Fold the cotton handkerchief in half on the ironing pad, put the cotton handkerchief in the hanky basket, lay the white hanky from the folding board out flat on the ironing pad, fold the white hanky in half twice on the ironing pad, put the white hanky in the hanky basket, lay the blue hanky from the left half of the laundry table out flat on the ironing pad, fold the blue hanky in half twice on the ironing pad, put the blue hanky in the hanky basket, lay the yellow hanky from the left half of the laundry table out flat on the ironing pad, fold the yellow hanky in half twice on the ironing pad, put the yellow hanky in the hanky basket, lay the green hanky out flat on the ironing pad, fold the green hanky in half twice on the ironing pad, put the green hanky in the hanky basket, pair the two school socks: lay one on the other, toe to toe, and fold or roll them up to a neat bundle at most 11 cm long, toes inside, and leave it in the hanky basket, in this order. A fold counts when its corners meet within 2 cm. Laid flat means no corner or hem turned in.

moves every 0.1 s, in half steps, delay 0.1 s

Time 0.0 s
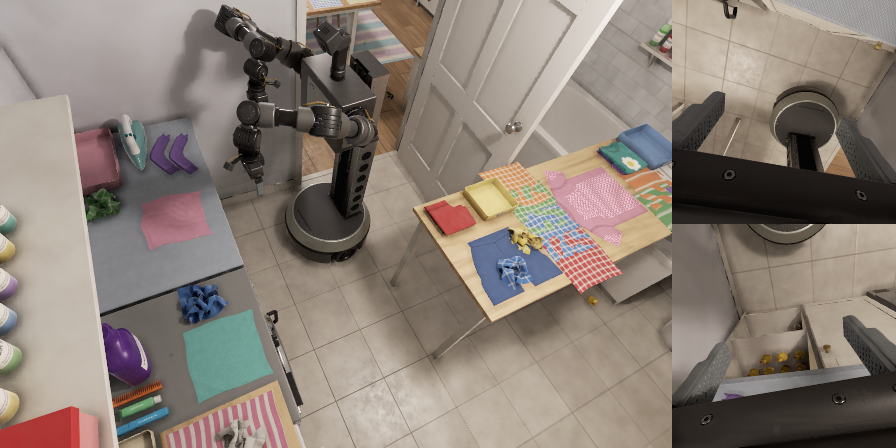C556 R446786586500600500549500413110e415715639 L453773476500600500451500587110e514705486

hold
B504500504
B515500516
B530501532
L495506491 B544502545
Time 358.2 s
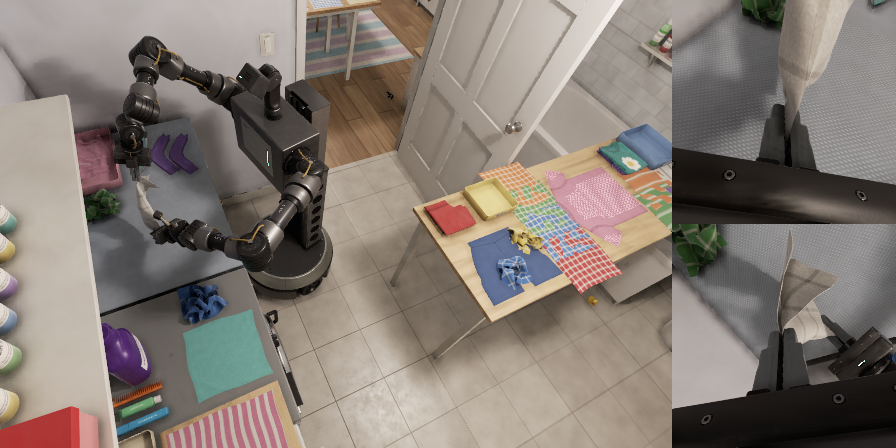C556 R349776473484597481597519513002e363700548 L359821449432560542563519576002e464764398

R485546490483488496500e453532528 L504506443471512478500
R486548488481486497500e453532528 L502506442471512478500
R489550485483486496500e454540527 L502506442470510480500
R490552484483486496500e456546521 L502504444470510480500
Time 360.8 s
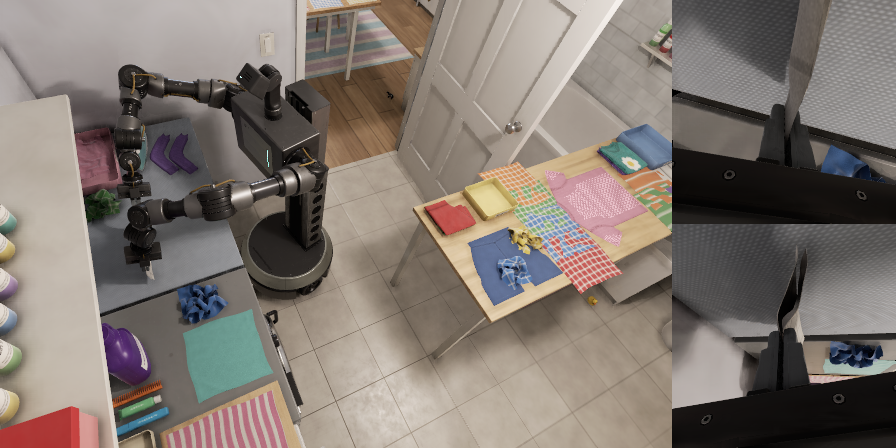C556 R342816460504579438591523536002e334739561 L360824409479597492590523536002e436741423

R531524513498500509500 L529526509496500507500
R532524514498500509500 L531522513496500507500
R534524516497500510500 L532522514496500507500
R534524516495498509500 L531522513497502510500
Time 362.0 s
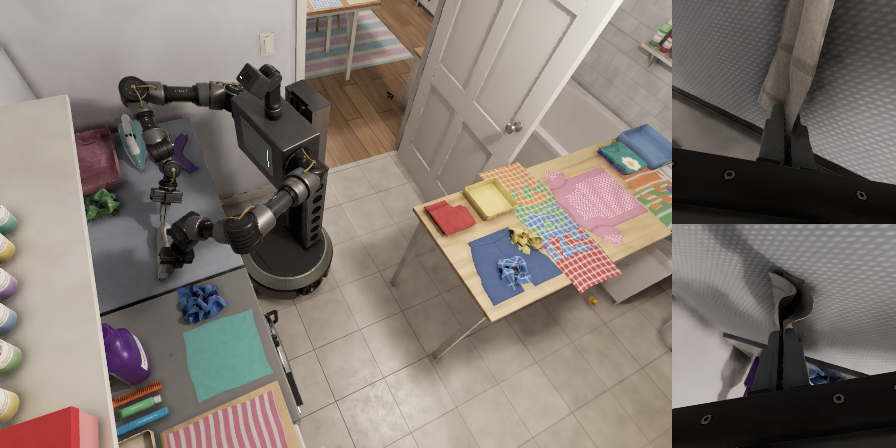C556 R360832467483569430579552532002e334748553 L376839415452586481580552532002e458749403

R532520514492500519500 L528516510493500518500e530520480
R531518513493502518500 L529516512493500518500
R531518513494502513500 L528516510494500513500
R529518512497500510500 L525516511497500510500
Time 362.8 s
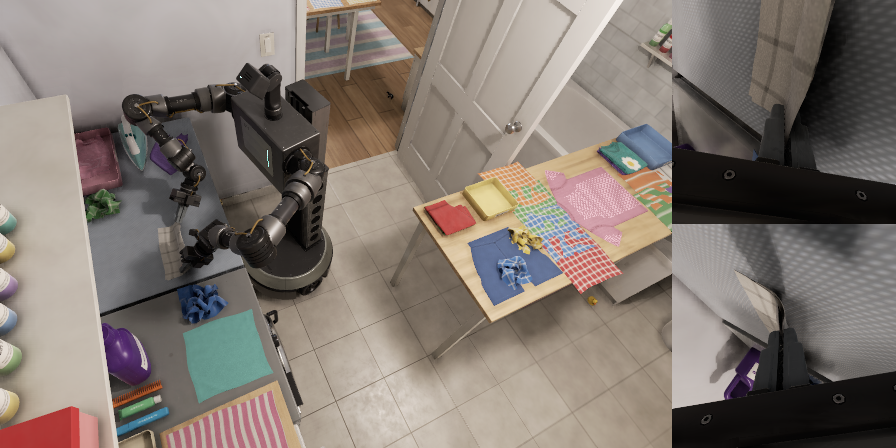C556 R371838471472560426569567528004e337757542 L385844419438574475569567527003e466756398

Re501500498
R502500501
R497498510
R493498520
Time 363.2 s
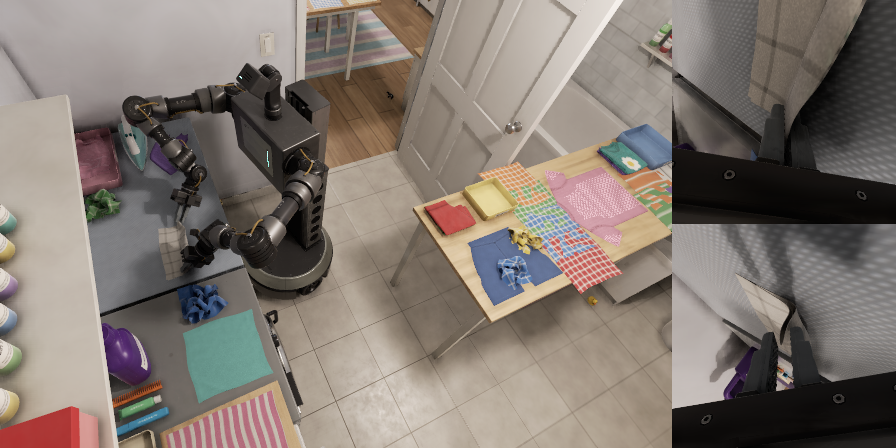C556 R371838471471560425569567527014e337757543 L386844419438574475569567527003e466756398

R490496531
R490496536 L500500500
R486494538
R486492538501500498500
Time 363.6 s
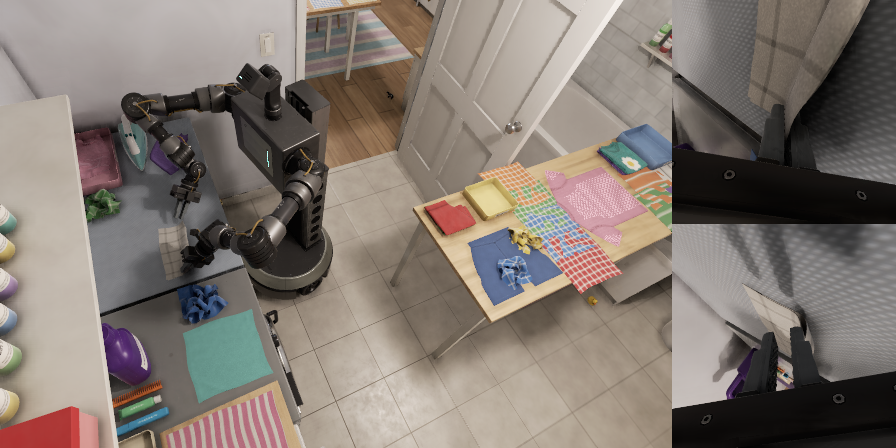C556 R369837478471560425569567527014e333759552 L386844419438574475569567527003e466756398

R484490531507496498500
R481486523515492497506
R476484522525488495500
R470480527532486493510e500430544
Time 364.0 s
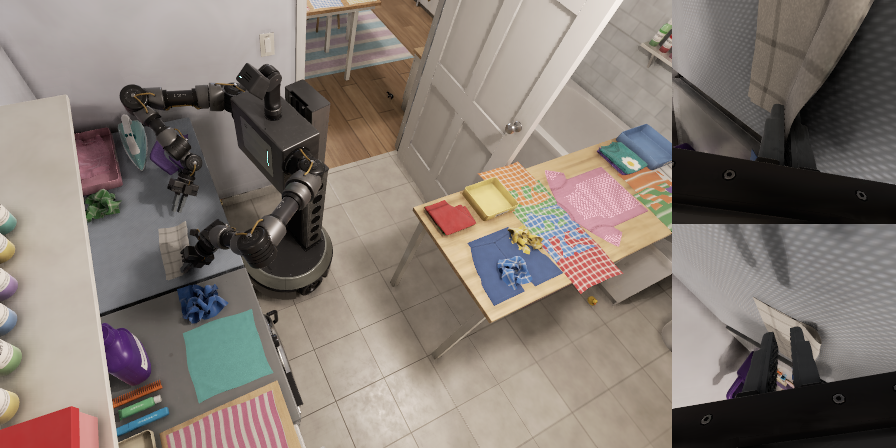C556 R366836483474564428569565532014e331755558 L385844419438574475569567527003e466756398

R466480531536484491500
R462478533536484491505
R463478534535484490500
R466476534535484490505
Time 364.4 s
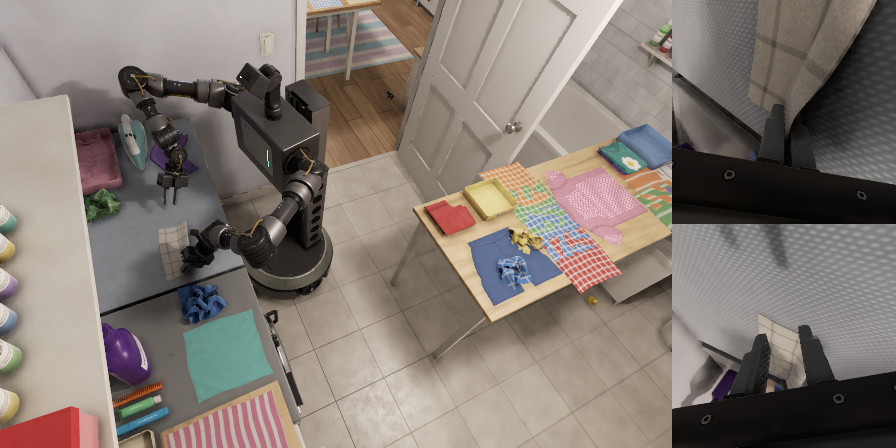C556 R359832490485580442567551554029e332741567 L386844419438574475569567527003e466756398

R465476536536484491500
R465476536536484491500
R466480534533486491500
R470482530529488493506
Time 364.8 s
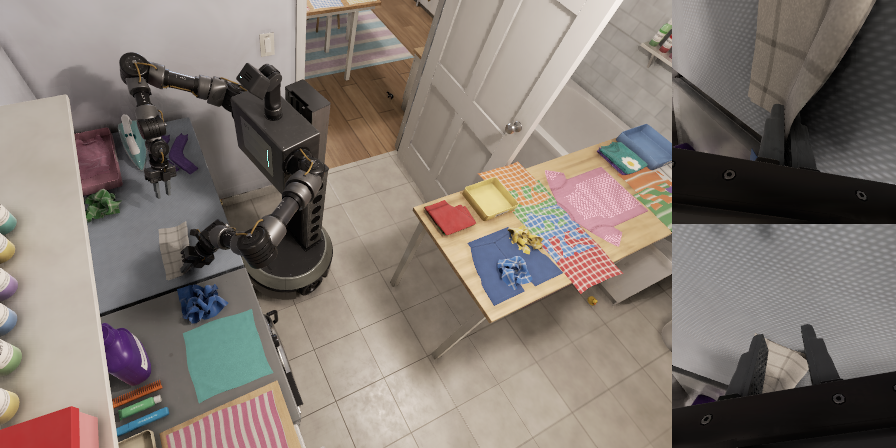C556 R352827497497593463563531571034e334732573 L386844419438574475569567527003e466756398

R478486523522490495500
R484490516514492496500e511478493
R492494509507496498500e508486494
Re504494495
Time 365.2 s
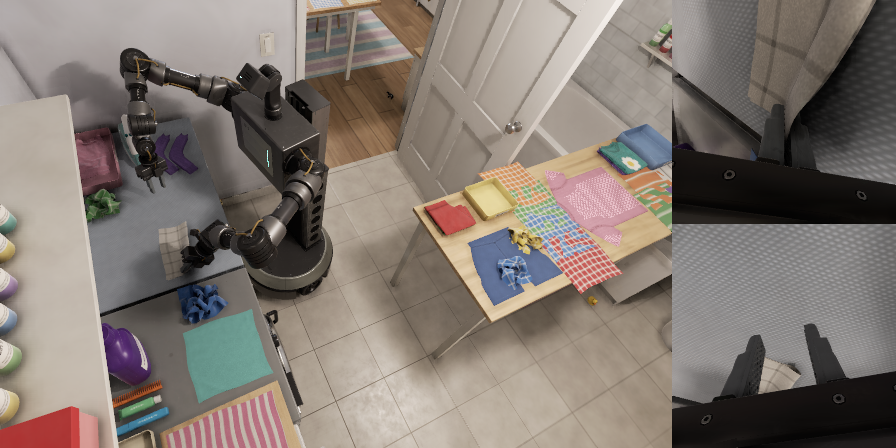C556 R347824502503598478558516580040e336728572 L386844419438574475569567527003e466756398

hold
hold
L499496502494506500500
L497490503487512503500
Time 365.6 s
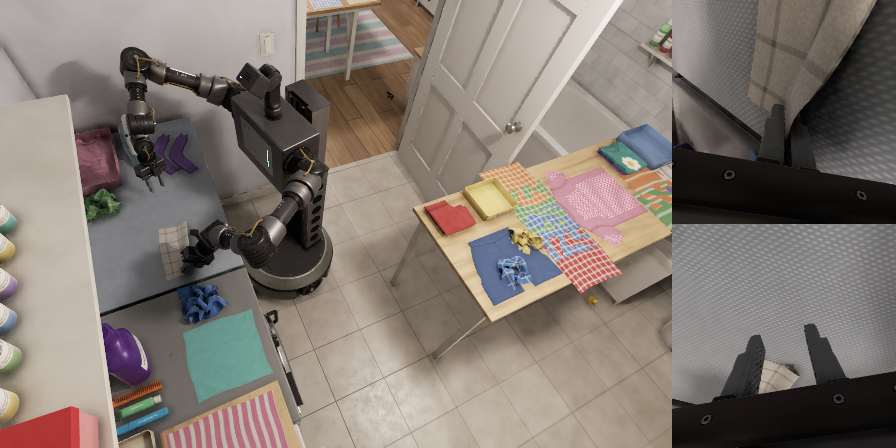C556 R347823502503598479558515580040e336727572 L386844419438574475569567527003e466756398

L498484506479518503500
L499480507473520504500e510504498
R500500500 L498478509469524506500e512516492
L496476507469524506500e518516491
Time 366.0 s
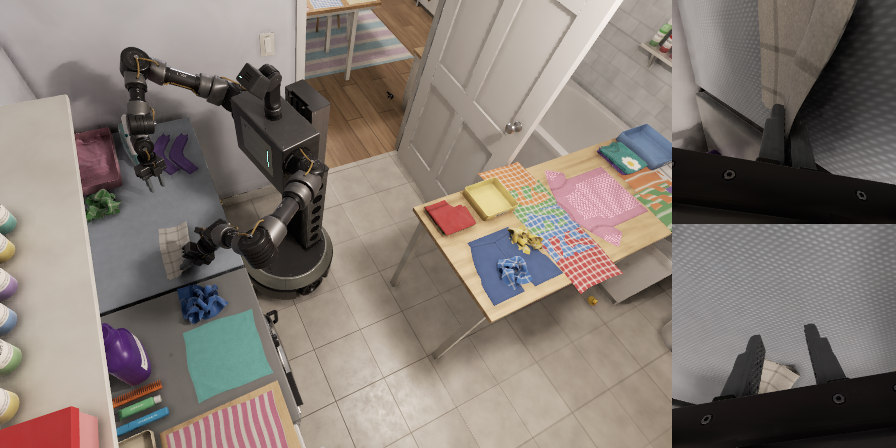C556 R347823502504598479558515580040e336727572 L385841420433568472570571507002e467756397

L495476509469522506500
L494476513469522503500
L493478520467522501500
L492476522469522500500
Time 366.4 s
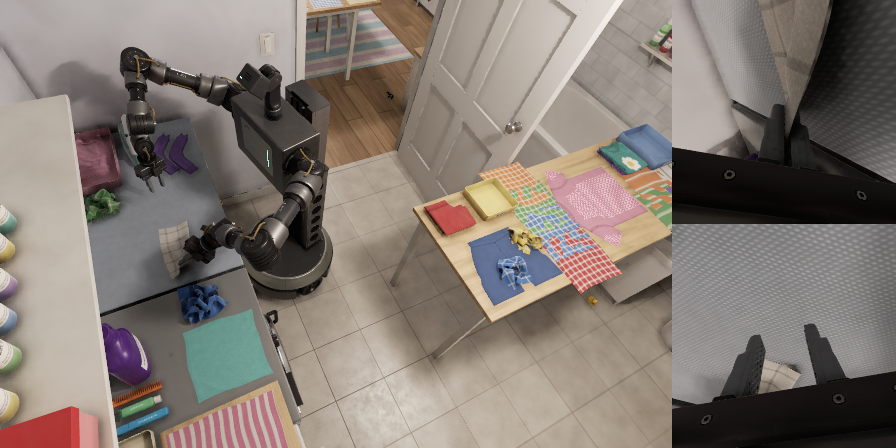C556 R347823502503598479558515580040e336727572 L384836422426560470567572479002e469758396

L492478522469520500500
L492478519466520500500e489504504
L492478522466520500500e496518499
L491478524467520499500
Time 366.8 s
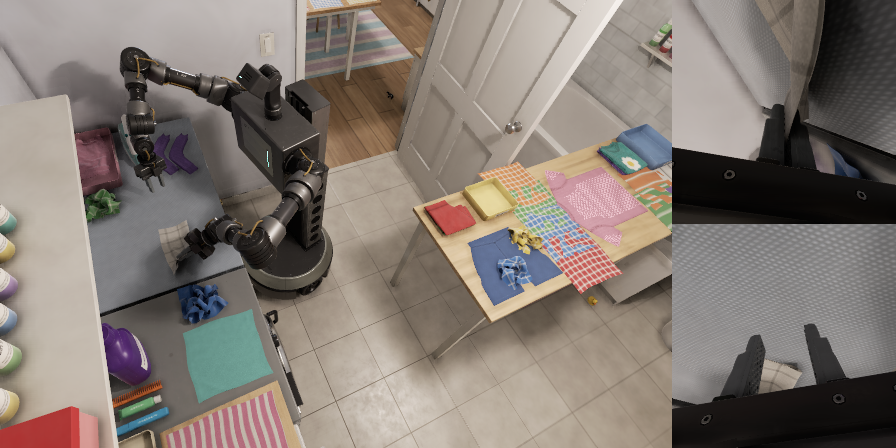C556 R347823502503598479558515580040e336727572 L383832427421553468562564454002e466758398

L491480524469520497500
L489484525467518496500
L488486527468518494500
L488488529467518493500
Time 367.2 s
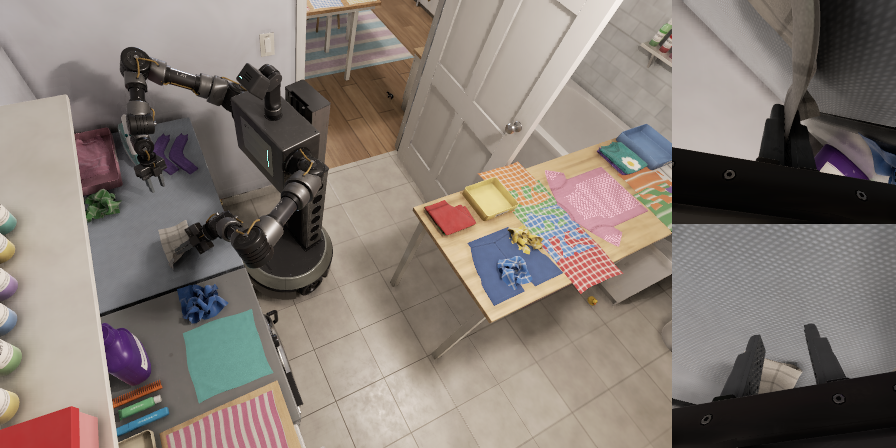C556 R347823502503598479558515580040e336727572 L381828432418547467555549432002e463758399

L490492528466518490500
L491492526466516490500e444486536
L489492525466516490500e437490538
L488492527466516490500e437504544
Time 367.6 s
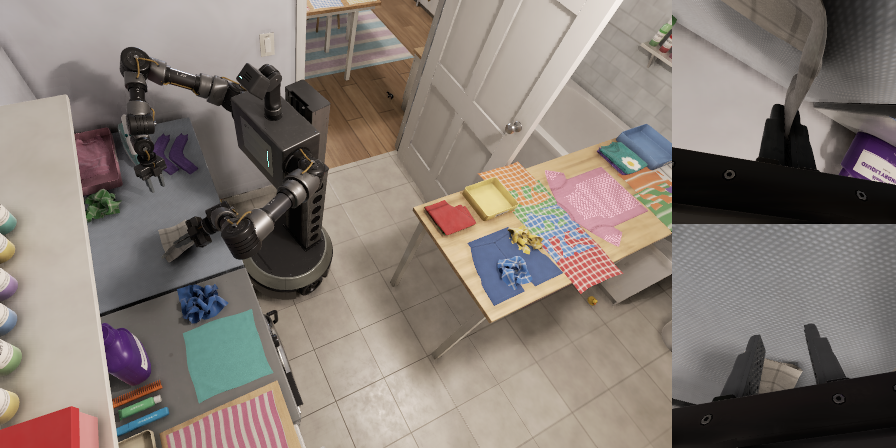C556 R347823502503598479558515580040e336727572 L379826438416544467548528416002e454755404

L488496527466516490500e435514547
L487496525466516490500e429502560
L486496522468516489500e426478569
L486500522469516487500e435464571
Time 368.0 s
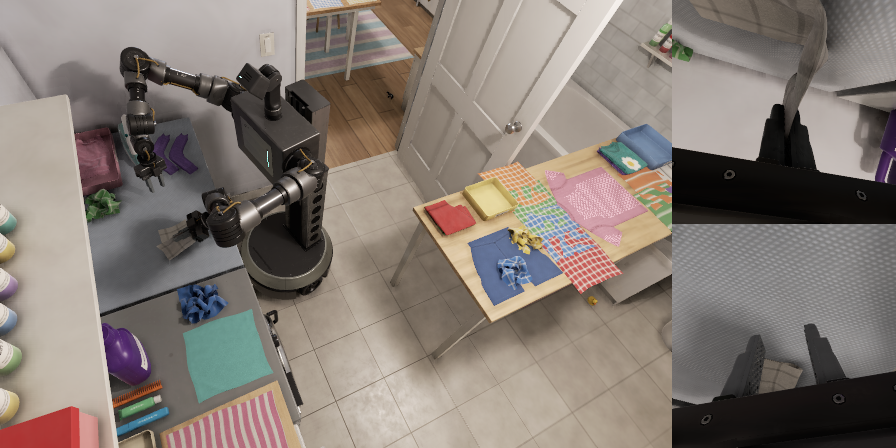C556 R347823502503598479558515580040e336727572 L376825444415542467537503407002e441755414

L488504524469516484500e450458565
L491506524470516483500
L492508522471516481500
L491508524471516481500
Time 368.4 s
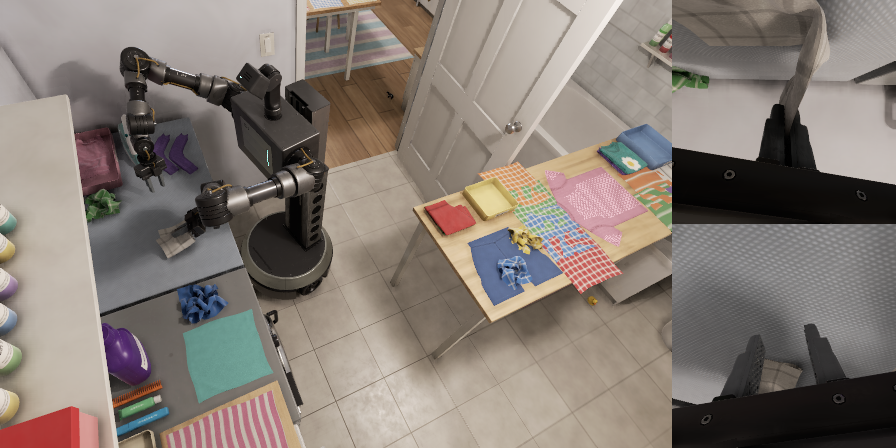C556 R347823502503598479558515580040e336727572 L374825449416544468525479406002e430748427

L491508524471516481500
L491508526473516482500
L491506524474516484500
L493506520476514485500
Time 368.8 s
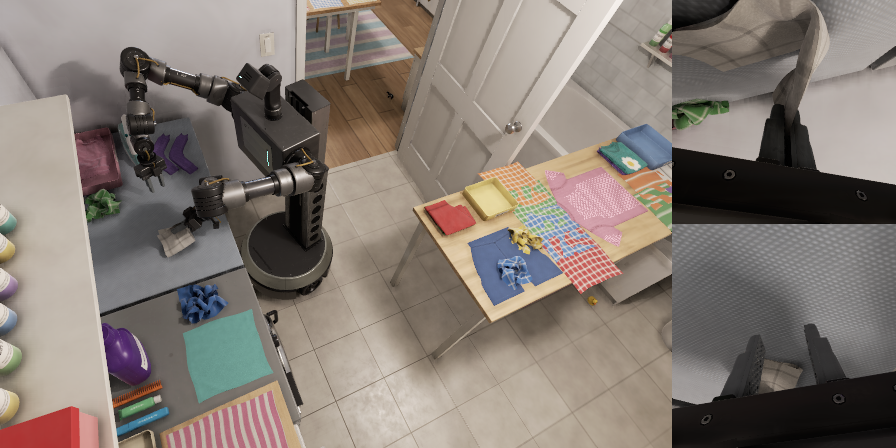C556 R347823502503598479558515580040e336727572 L372827454418548468511458410002e426747434

L496506515481512489500
L497504510488508493500
hold
L500500503498502499500
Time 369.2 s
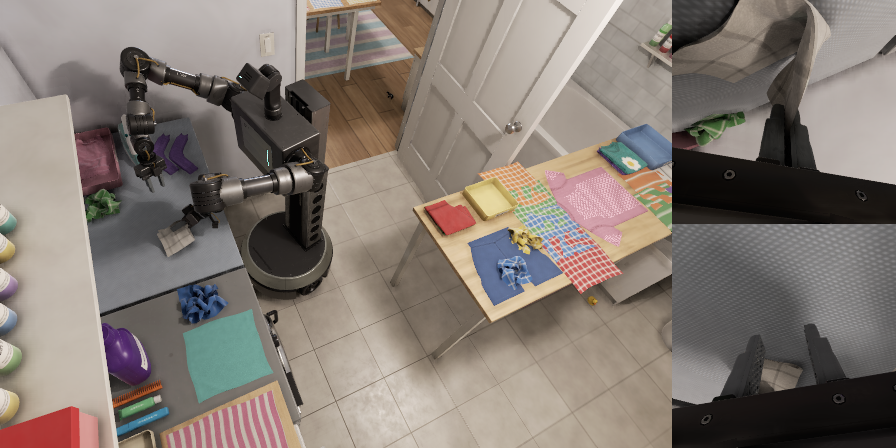C556 R347823502503598479558515580040e336727572 L371828456419550468501447415002e424746438

hold
hold
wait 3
L497502503494502498500e491498516
L494504508485506496500e483496533
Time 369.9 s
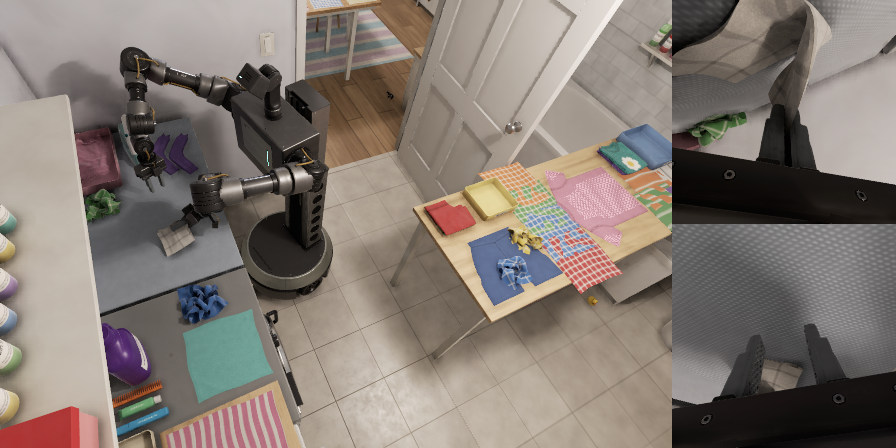C556 R347823502503598479558515580040e336727572 L371828457419550468500447415002e423746439

L490508512477510494500
L489510517474512491500
L487512518472514490500
L487512515472514490500
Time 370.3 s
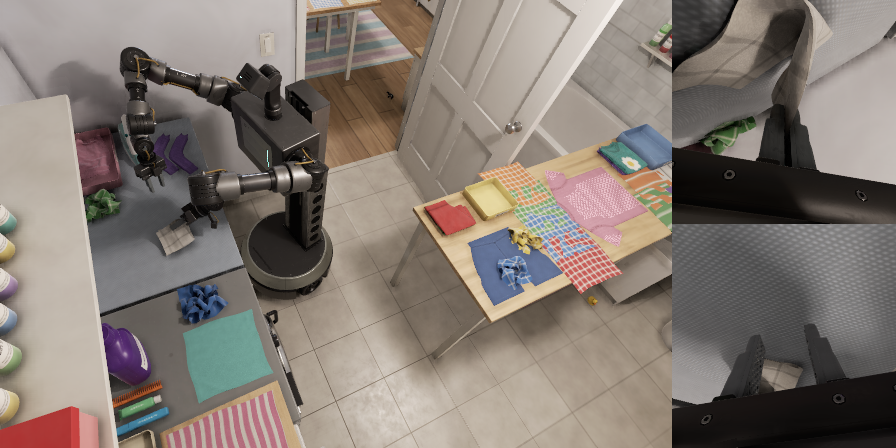C556 R347823502503598479558515580040e336727572 L369830459419549467493436424002e420746445

L487512515472514490500
L487512518471514488500
L489514517473514485500
L490516515476514482500
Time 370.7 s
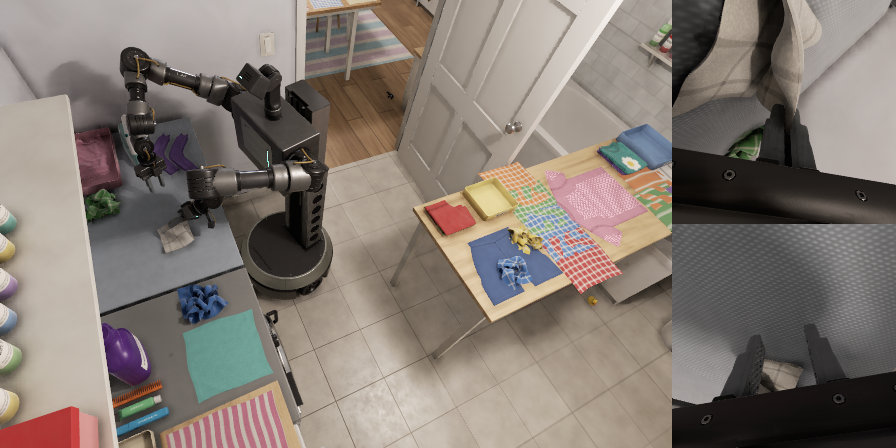C556 R347823502503598479558515580040e336727572 L366833463420548465478421442002e416748454

L490516515477514481500
L491516516477514478500e497506503
L494518516480514478500e501516490
L497522516481512476500e500514494
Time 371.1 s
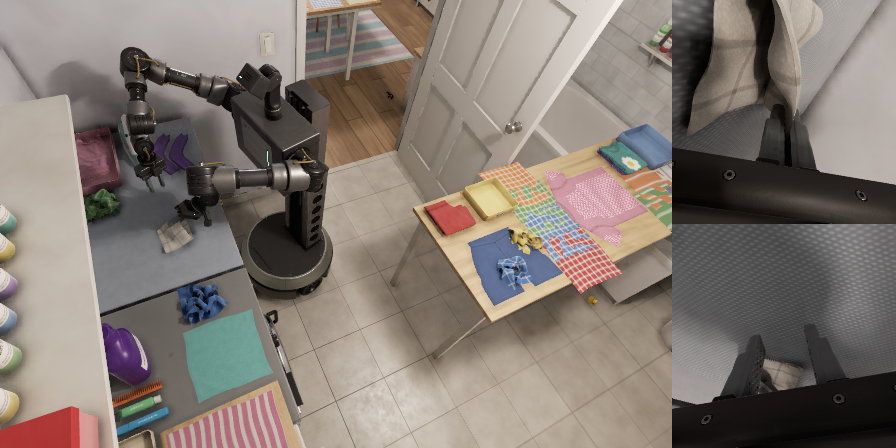C556 R347823502503598479558515580040e336727572 L364836466424553464462417459002e416750454

L503526515488512477500
L509528518492512478500
L510524513496508483500
L508516509497506487500e502514488
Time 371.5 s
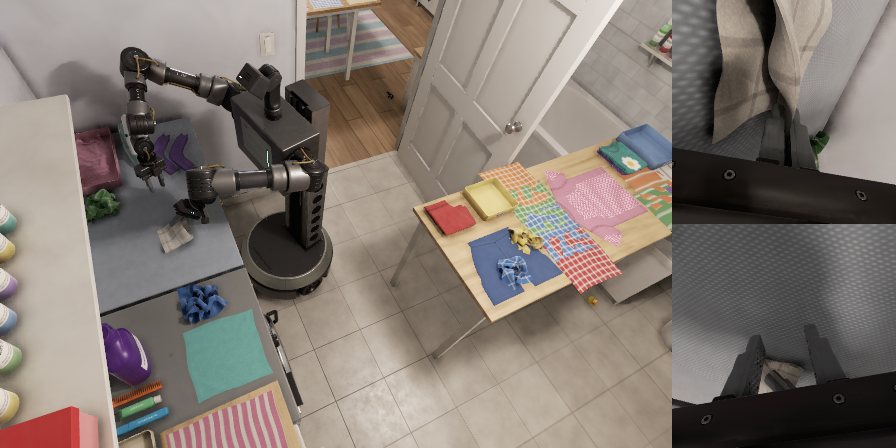C556 R347823502503598479558515580040e336727572 L365842469430562465446421470002e415751454

L505508504
hold
hold
L502500501
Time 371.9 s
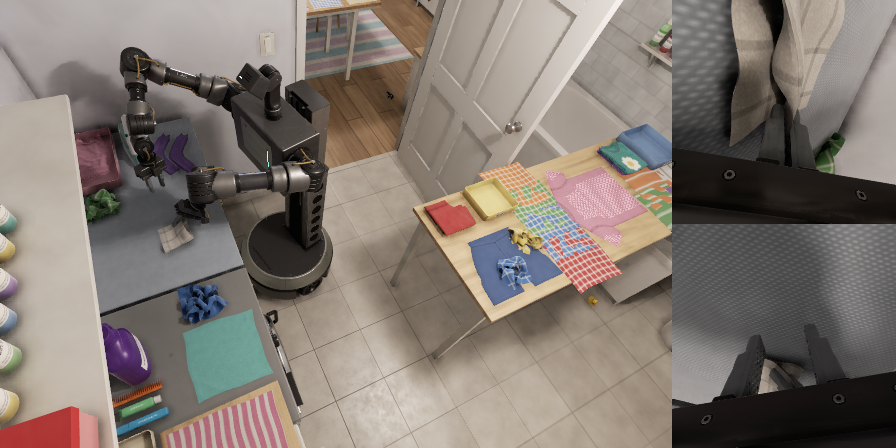C556 R347823502503598479558515580040e336727572 L366843470431564466443423471002e416753452

hold
L497498500500500500515
L494492498500500500512
L492490501
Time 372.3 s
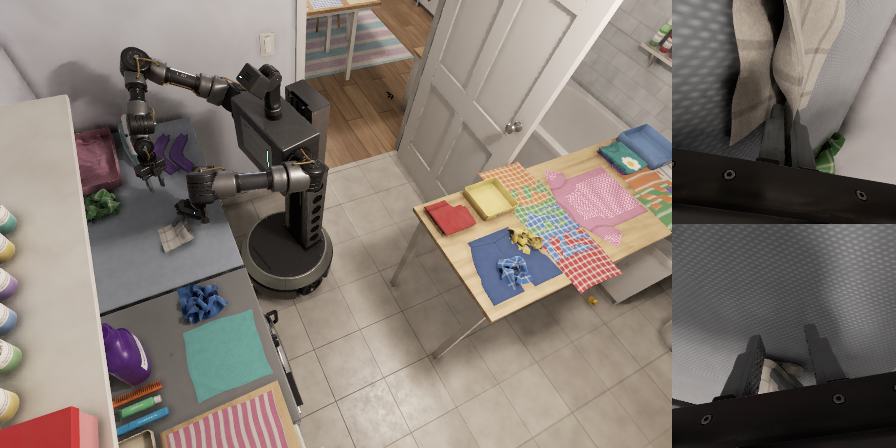C556 R347823502503598479558515580040e336727572 L365843470431564466443423471002e416752452

L492494509
L490498518
L488500524
L487498528
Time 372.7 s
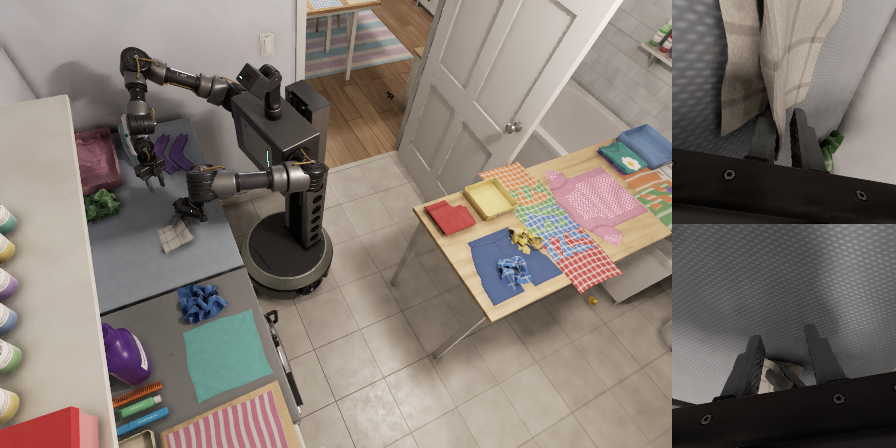C556 R347823502503598479558515580040e336727572 L364842472431564466443423471014e416752454

L486496530
L491490526503496500500
L503480513508490499500
L512464502514484499504
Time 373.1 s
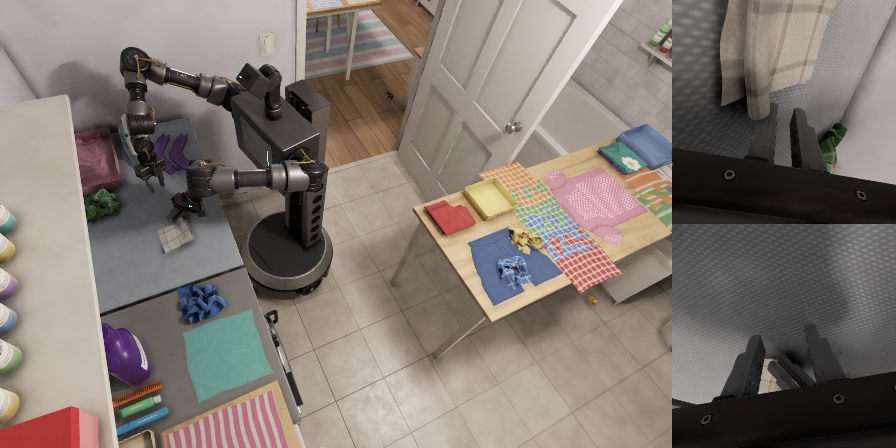C556 R347823502503598479558515580040e336727572 L361841478432565465443424469014e414752459

L517450499521478500500e512454489
L522448495524474499500e516436493
L525454489524472499500e519430495
L525462482525472498504e523442485
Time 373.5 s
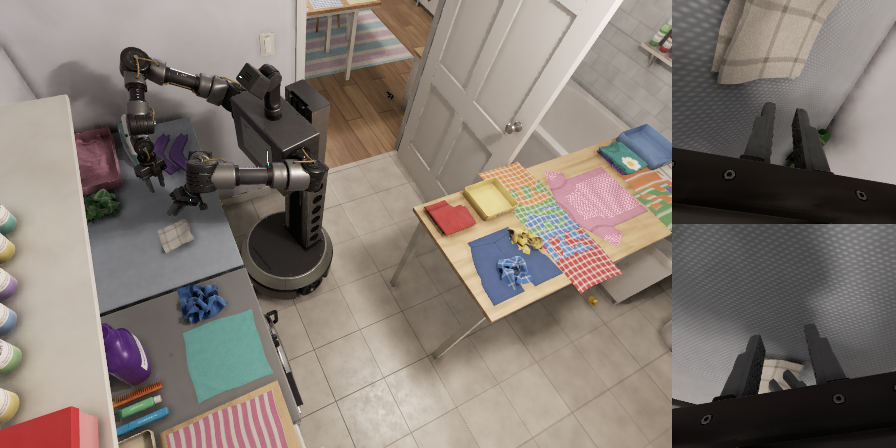C556 R347823502504598479558515580040e336727572 L364832477437570465448429452018e416744457

L528470473525472498500e527460462
L528478466525472498500e529468456
L531480460525470498500e532462459
L531480463525472498503e535462459
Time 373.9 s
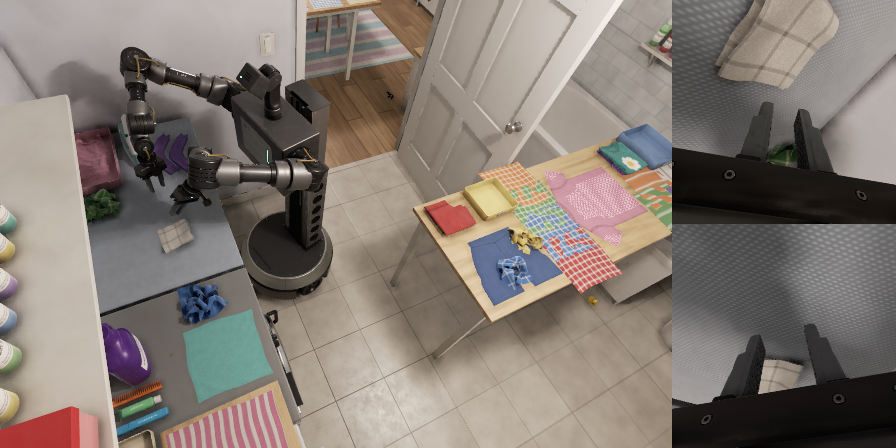C556 R347823502504598479558515580040e336727572 L370826472445577466459440431022e421734452

L530482465525472498500e537472450
L530482465525472498500
L528482463524472499500
L531482463524472499500
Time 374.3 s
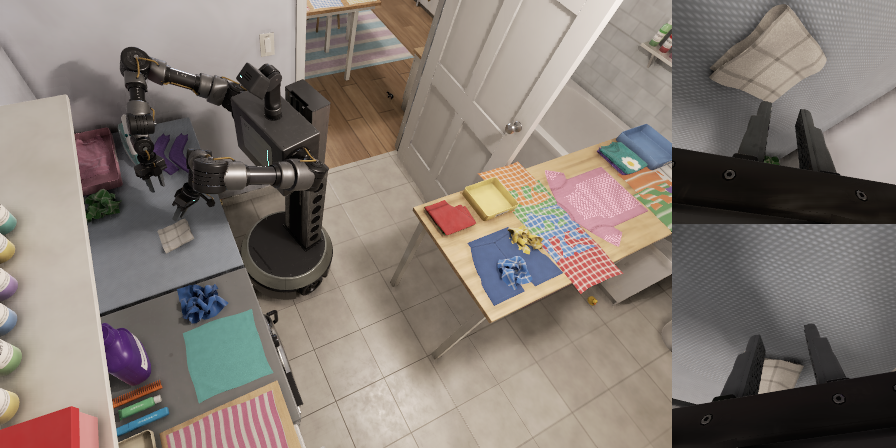C556 R347823502504598479558515580040e336727572 L377821464454584471476457413025e431727439

L531482463525472498500
L531482463525472498505
L532482462525472498500
L535484461525472498500
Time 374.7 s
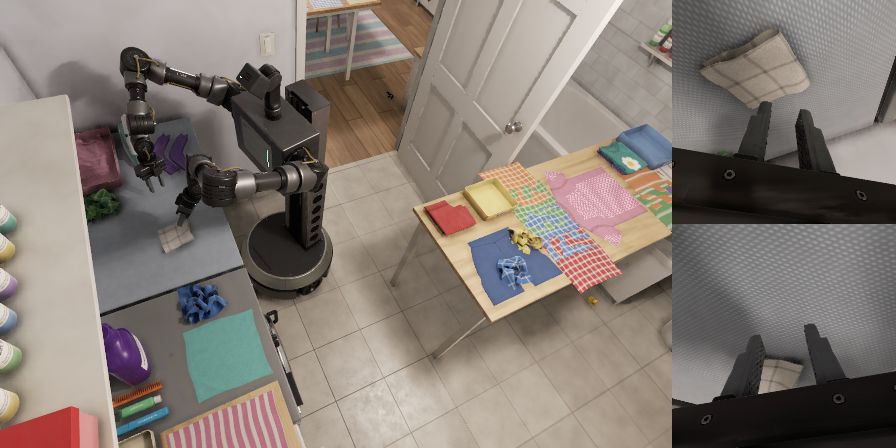C556 R347823502504598479558515580040e336727572 L383818456460589478495474404028e441726426

L536484460525472498500
L538486458525472498500
L538486458524474499500
L536486460524474499500
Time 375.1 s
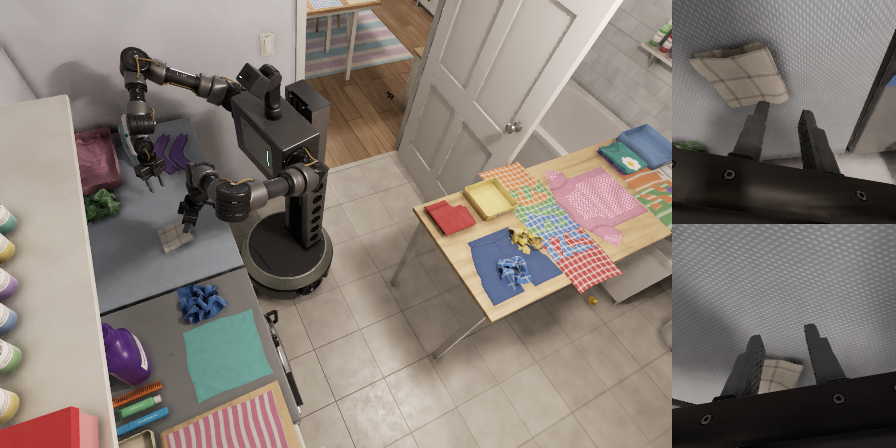C556 R347823502504598479558515580040e336727572 L390815448465593487514492401030e454727414

L538486458525472498500e569504456
L538486458525472498500
L536484457524472499500
L535486459525472498500
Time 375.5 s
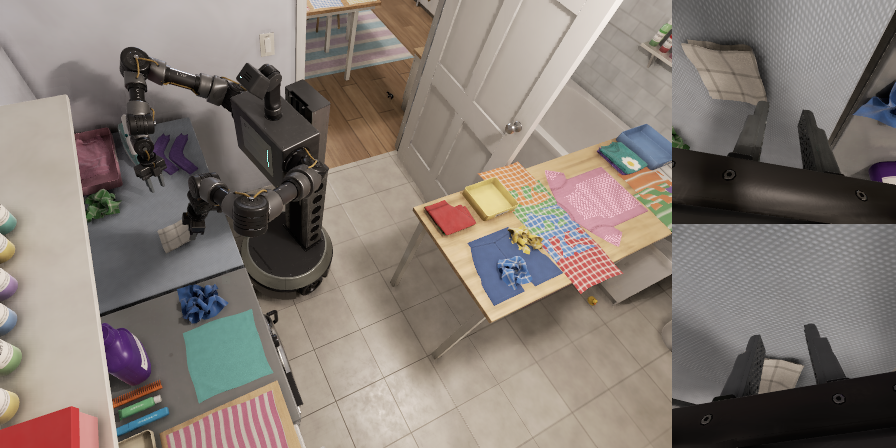C556 R347823502504598479558515580040e336727572 L397812440467594496531507405030e465728407

L538486458525472498500
L536486460523474498500
L532486465523476498500
L524488471517480499500
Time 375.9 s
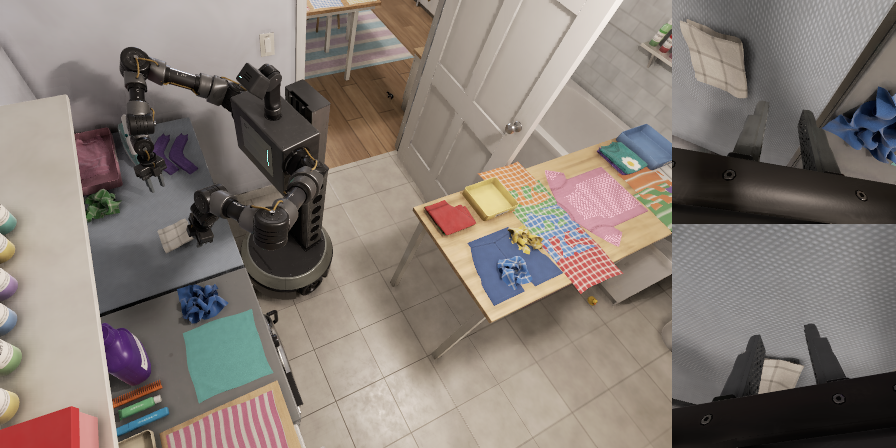C556 R347823502504598479558515580040e336727572 L404809431468595506549522416030e480731399

L518492479511486499500
L510496488508492499500
L504498495
hold
